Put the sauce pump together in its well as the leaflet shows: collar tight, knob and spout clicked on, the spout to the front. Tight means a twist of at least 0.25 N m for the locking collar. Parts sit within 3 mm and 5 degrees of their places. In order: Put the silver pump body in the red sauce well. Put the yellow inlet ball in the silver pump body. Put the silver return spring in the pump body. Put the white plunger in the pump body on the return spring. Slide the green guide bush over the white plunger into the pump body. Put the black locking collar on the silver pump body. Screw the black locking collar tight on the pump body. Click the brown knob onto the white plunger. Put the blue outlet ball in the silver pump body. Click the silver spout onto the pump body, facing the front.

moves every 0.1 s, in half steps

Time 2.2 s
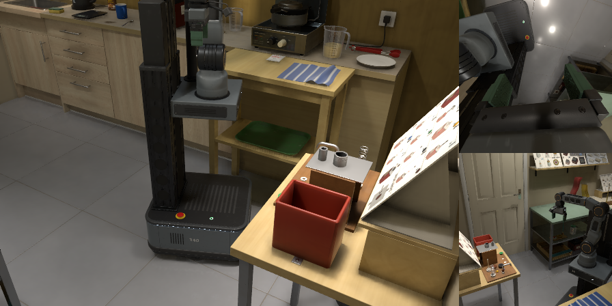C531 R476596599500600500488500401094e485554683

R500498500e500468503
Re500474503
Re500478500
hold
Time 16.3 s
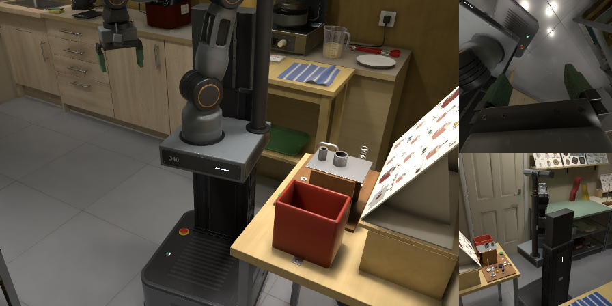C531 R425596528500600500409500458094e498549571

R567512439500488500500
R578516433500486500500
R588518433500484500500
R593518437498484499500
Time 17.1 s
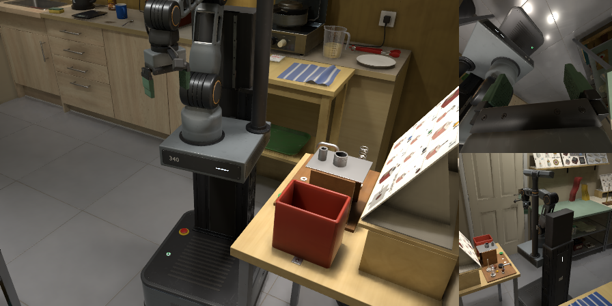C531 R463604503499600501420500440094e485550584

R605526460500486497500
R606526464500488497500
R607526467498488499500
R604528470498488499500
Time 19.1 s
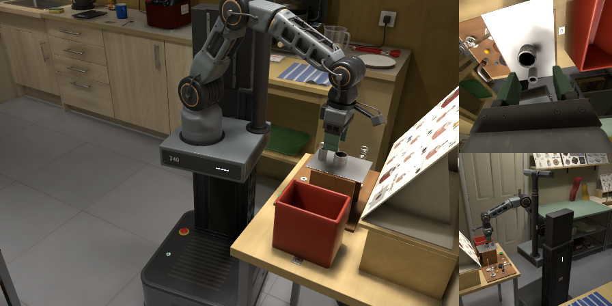C531 R572632485499600500449500414058e510557534

R530508502
hold
hold
hold
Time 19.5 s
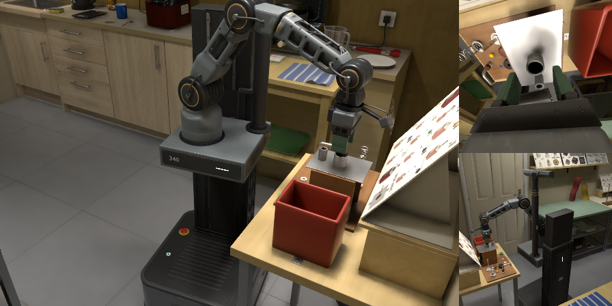C531 R577634485500600500450500414058e513558534

R501522498500498500500
R504544498
R503554500
R500550500500500500460
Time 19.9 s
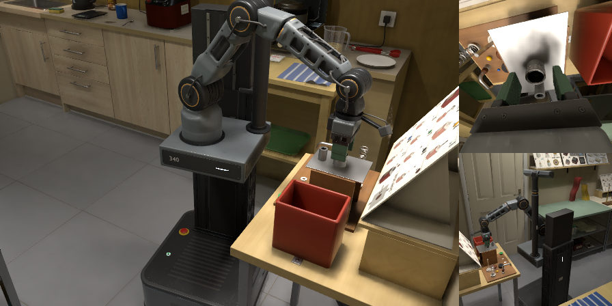C531 R578641485500600500450500413058e515560532

R497538500500500500460
R499524502500500500460
R499512502
R500504500500500500460
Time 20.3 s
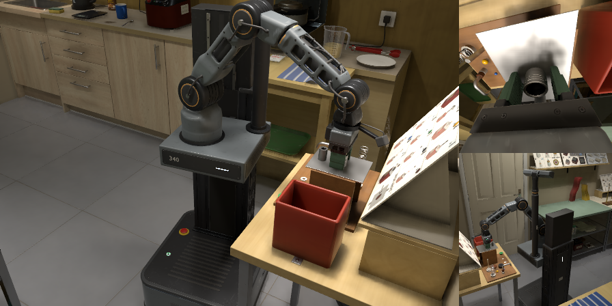C531 R578647485500600500450500413047e516561531

R500500500500500500460
R500500500500500500462
hold
hold
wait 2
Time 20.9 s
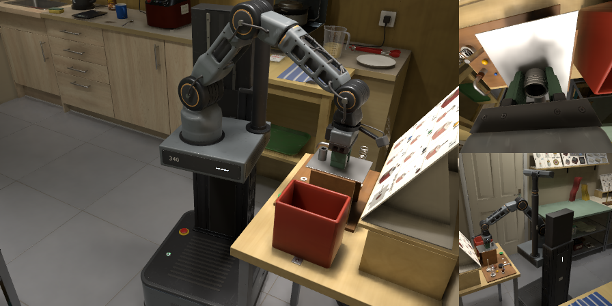C531 R578647485500600500450500413036e516562531

R499468502
R497434503
R499402502
R500390500
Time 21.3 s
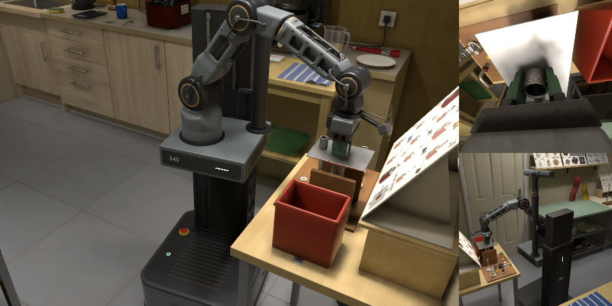C531 R577636485500600500450500413036e513559533

R498386493
R489392482
R475408458
R459432434
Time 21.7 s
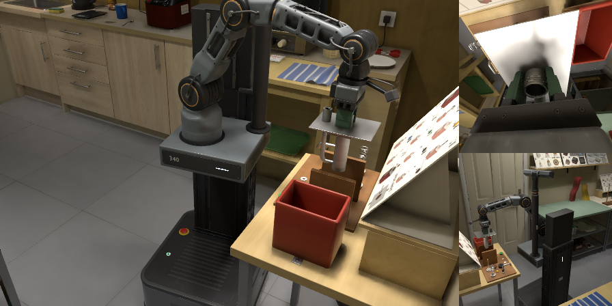C531 R575614481500600500450500413036e510557534

R446462415
R440488407
R440502404
R440508404
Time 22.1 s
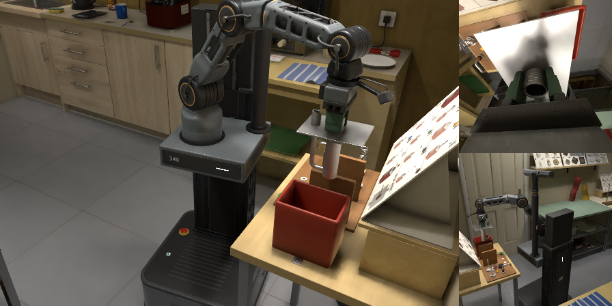C531 R563609462500600500450500413036e508560526

R444530415
R452558430
R471586457
R487600481
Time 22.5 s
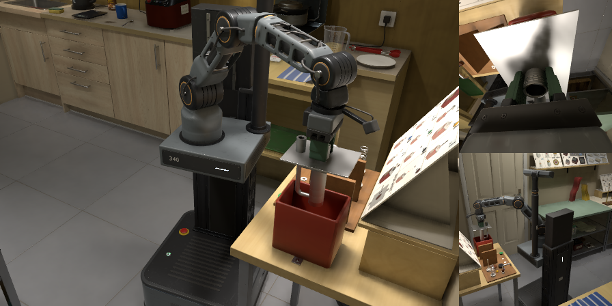C531 R554621447500600500450500413036e507564517

R497598497
R502586501
R503566503
R502548504
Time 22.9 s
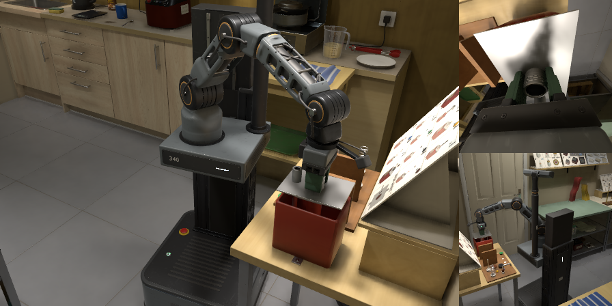C531 R553638446500600500450500413036e508567514

R500522503
R499506502
hold
hold
R500504503502500504500
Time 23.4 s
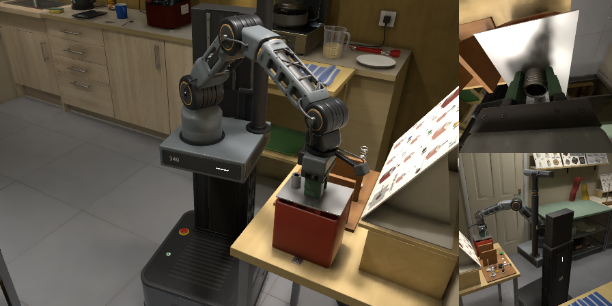C531 R553643447500600500450500413036e509568514

R499510504503500505500
R497514503
R496512502
R497510500
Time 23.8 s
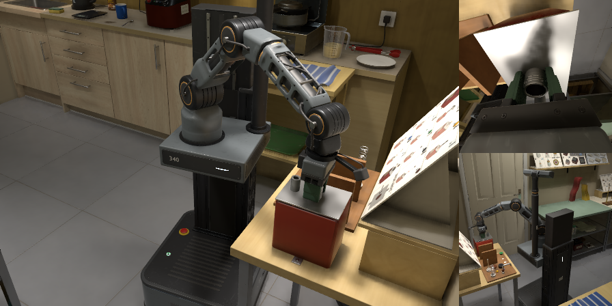C531 R553646447498600501450500413036e510569513

R500508500
hold
hold
R500502500500500500516
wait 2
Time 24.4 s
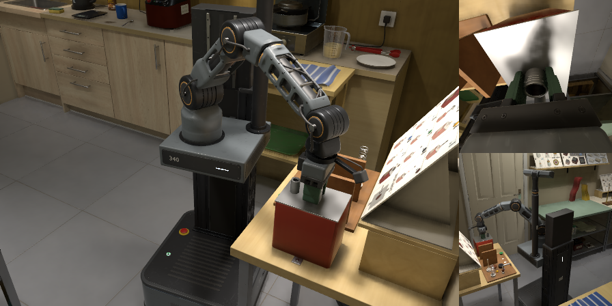C531 R553647447498600501450500413036e510569513

hold
hold
hold
hold
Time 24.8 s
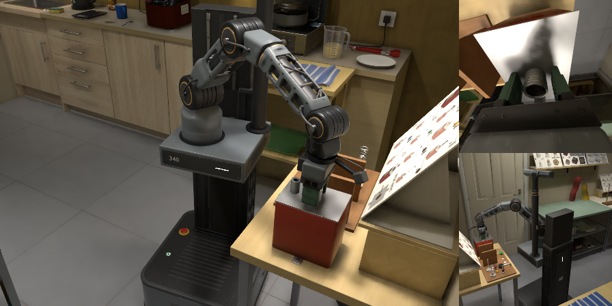C531 R553648447498600501450500413052e510569513

hold
R499478502
R502454504500502500500
R505444510500506500500
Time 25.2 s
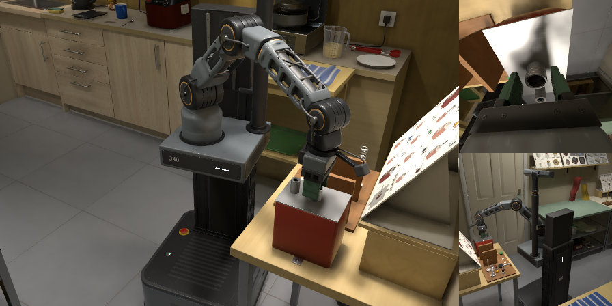C531 R553643447498600501450500413052e509568514

R510450519502512501475
R520460541502526501500
R532472564502540501500
R541494582502552501500
